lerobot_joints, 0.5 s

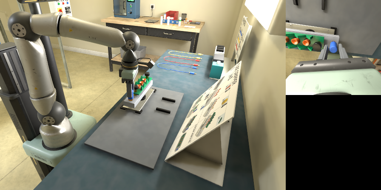R joints -31 -5 -4 109 0 76 -166, 366 165 116, 0 0 -100, 23 -97 0, 34. Torso joints 319. Camera 662 -438 529, -31 78 -54, 92 38 2
{"j1.pos": -31.2, "j2.pos": -4.7, "j3.pos": -4.0, "j4.pos": 108.9, "j5.pos": -0.3, "j6.pos": 75.6, "j7.pos": -165.9, "grip.pos": 31, "t1.pos": 318.8}

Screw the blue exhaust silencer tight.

{"j1.pos": -31.0, "j2.pos": -4.7, "j3.pos": -3.9, "j4.pos": 108.9, "j5.pos": -0.3, "j6.pos": 75.6, "j7.pos": -164.0, "grip.pos": 10, "t1.pos": 318.8}
